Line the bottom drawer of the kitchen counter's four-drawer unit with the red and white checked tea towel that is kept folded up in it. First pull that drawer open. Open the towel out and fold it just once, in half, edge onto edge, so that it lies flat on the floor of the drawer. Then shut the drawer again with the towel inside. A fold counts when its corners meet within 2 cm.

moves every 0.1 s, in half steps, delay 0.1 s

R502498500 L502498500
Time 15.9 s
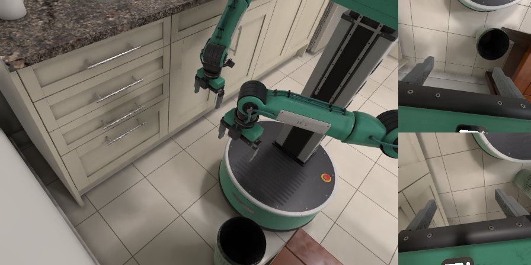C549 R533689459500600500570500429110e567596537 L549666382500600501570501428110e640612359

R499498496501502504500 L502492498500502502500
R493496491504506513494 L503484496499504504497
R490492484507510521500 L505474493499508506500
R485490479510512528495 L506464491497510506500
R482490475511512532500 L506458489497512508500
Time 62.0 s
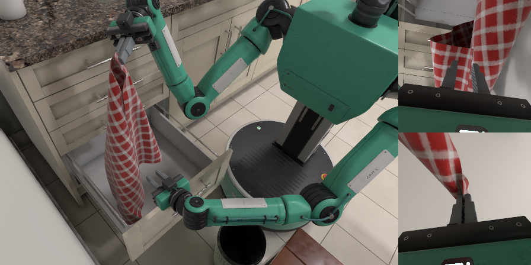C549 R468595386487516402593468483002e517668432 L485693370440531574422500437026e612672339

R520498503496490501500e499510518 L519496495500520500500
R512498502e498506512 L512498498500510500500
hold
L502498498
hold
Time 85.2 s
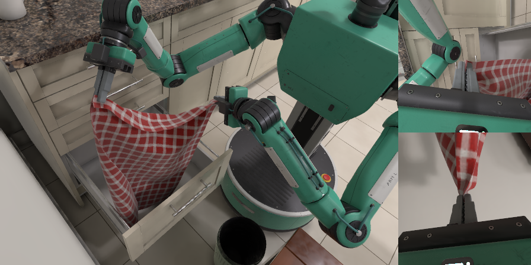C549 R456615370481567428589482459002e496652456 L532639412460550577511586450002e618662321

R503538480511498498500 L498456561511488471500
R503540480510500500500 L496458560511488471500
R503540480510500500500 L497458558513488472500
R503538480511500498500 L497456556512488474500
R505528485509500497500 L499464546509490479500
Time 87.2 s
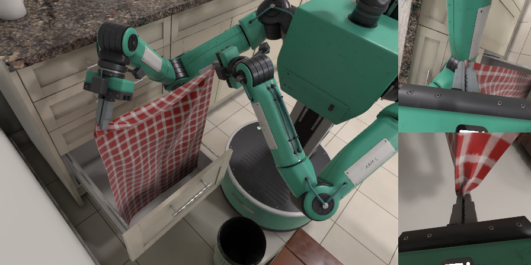C549 R456630363483576438589485458002e498654453 L530624434466551579548582468002e597653335

hold
hold
hold
hold
hold
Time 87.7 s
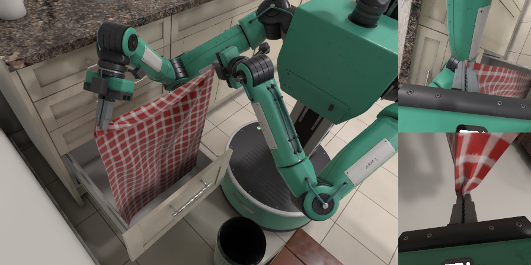C549 R456630363483576438589485458002e498654453 L530624434466551579548582468002e597653335

hold
hold
hold
hold
hold
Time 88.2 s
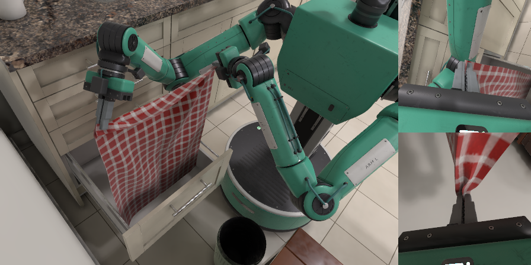C549 R456630363483576438589485458002e498654453 L530624434466551579548582468002e597653335

hold
R502498498 L506494503
R500500498 L509492506
R498500498 L511492508
R498500498 L509494508
hold
L504496501
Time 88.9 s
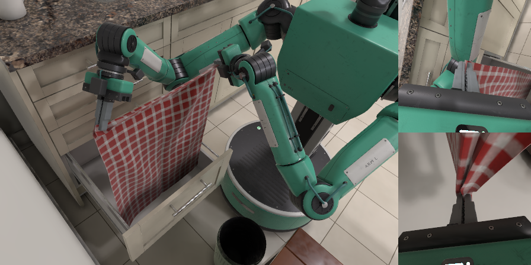C549 R456630363483576438589485458002e498654453 L532623435466551579548582468002e597653335

hold
hold
hold
hold
hold
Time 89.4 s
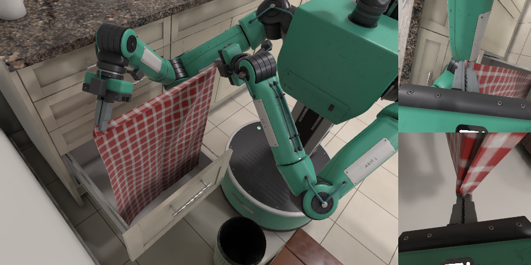C549 R455630362483576438589485458002e498654453 L532623435466551579548582468002e597653335

hold
hold
R502496498
Re492488513
Re480478533
Re475470545
Re478472537
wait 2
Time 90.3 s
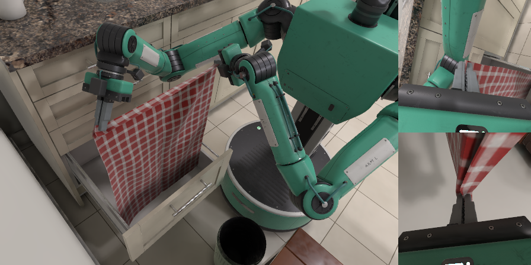C549 R455630362483577438589485457002e493648461 L532623435466551579548582468002e597653335

hold
hold
Le500476478
Le499454459
Le499444453
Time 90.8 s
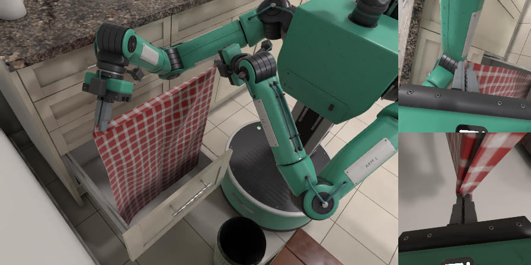C549 R455630362483576438589485458002e493648461 L532623435466551579548582468002e597651334

Le503448458
hold
hold
hold
hold
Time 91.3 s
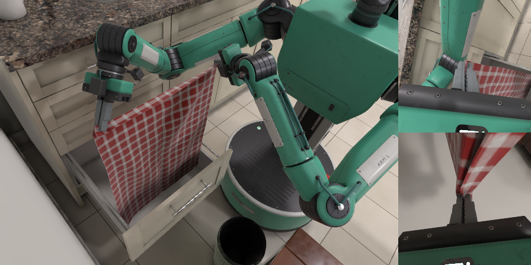C549 R456630362483576438589485458002e493648461 L532623435466551579548582468002e597641325

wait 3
R512500490 L514500490
R524502478 L526502478
R538504464 L538504464
R544504456 L544504456
R546504451 L548506453
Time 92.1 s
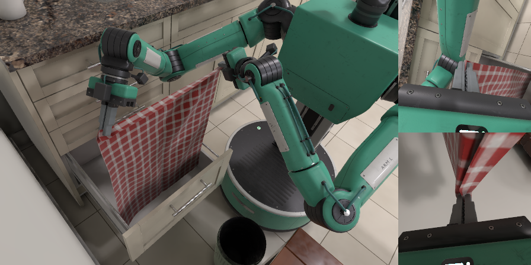C549 R460631358483577438589485458002e494649458 L536624431466551579548582468002e601643322

R548506451 L548506453
R548506453 L550506453
R546508455 L547508457
R536512463 L536514465
R524520476 L524522478
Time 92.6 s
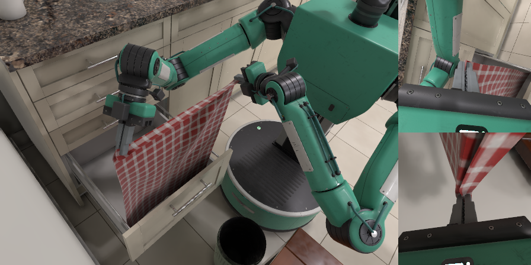C549 R472633346483577438589485458002e497651449 L548626419466551579548582468002e615646312

R510528489498498502500 L511530492
R504532499 L506532499
R502528502498500502500 L504526501
R502518500 L502518500
R502510500498500500500 L502510502
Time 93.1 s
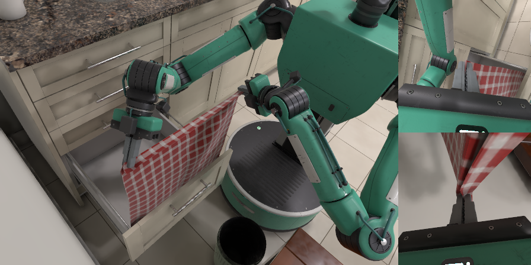C549 R475640343483576437590485459002e500655450 L551633416466551579548582468002e622651310

hold
R500498500
hold
hold
hold
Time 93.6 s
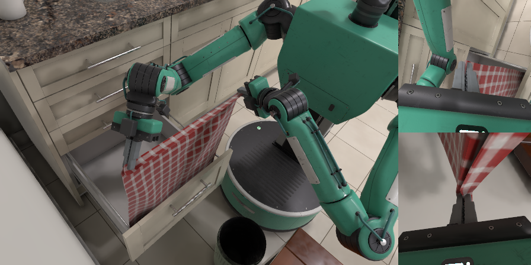C549 R475642343484575436590484459002e500656450 L551635416466551579548582468002e622652311

hold
hold
hold
hold
hold
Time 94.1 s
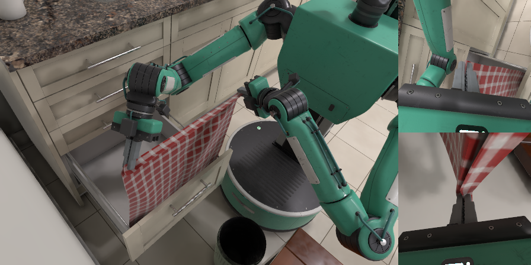C549 R475642343484575436590484459002e500656450 L551635416466551579548582468002e622652311

hold
hold
R492506509502500500500 L495506507
R485518518 L487518516498500498500
R475530528504502499500 L477530527
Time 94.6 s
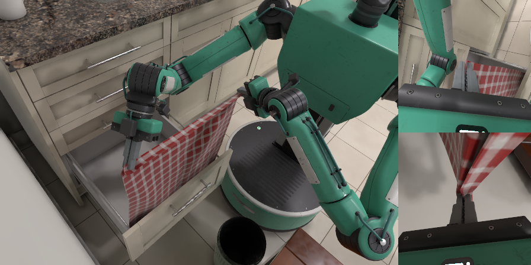C549 R474642343484576437590485459002e500656451 L551635416466551579548582468002e622652311

R470536536506502499500 L470536534498498500500
R465540539506500499500 L470540538e477514527
R463540539507500497500 L468540535498498500500
R465540539507502497500 L468540535
R465538539506502499500 L468540535498498500500
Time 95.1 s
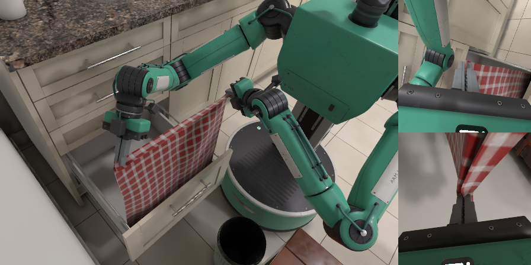C549 R466652352485579440589485458002e499658459 L543645425466553578549581467002e616655317

R465540539506502499500 L470540536
R465540539507502497500 L470540536498498500500
R468538537507502497500 L468540533
R468538537506500499500 L470538534498498500500
R475530528504500499500 L475530526
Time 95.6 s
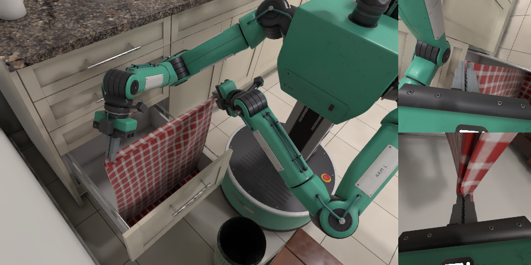C549 R456663362487583445588485455002e499660467 L534656434466554577550580466002e610660326

R482520521 L485522520
R490508511 L492510509
hold
hold
hold
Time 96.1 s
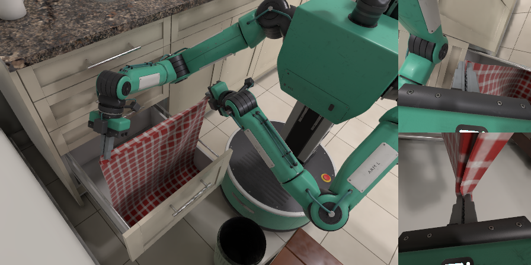C549 R452669367487584447588485455002e499660471 L530661438465554576550580466002e608662331

hold
hold
hold
hold
hold
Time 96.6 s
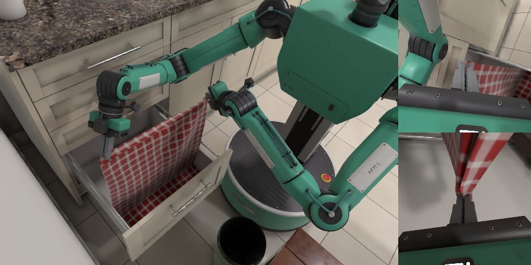C549 R452669367487584447588485455002e499660471 L530661438465554576550580466002e608662331

hold
hold
hold
hold
hold
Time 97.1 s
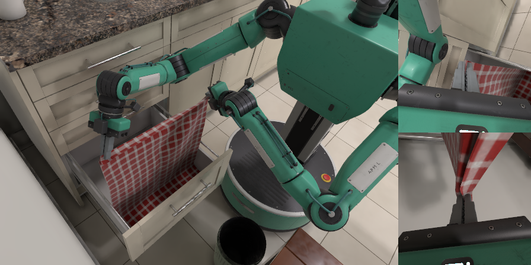C549 R452669367487584447588485455002e499660471 L530661438465554576550580466002e608662330

hold
hold
hold
hold
hold
